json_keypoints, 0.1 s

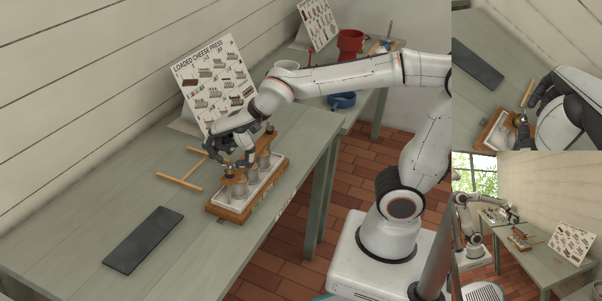R 512 84 1018, -3 -2 -100, 100 -4 -3, 21, tips 24 37 155, 24 96 156, 9 62 105, -14 57 94, -31 55 85. Camera 95 1032 1772, 34 -75 -56, -91 -41 0
{"arm": {"points": [516.0, 86.5, 1137.7, 492.0, 85.0, 1018.3, 532.8, 83.3, 1017.1], "thumb": [23.5, 36.8, 154.6], "index": [23.9, 96.3, 156.2], "middle": [9.0, 61.5, 105.0], "ring": [-14.0, 57.3, 93.6], "little": [-30.6, 55.1, 84.6]}}

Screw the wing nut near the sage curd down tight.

{"arm": {"points": [515.6, 84.8, 1138.2, 492.7, 80.7, 1018.7, 533.5, 87.0, 1017.8], "thumb": [23.7, 36.3, 154.7], "index": [23.7, 96.0, 156.0], "middle": [9.0, 61.6, 104.6], "ring": [-14.0, 57.4, 93.6], "little": [-30.4, 55.6, 84.3]}}
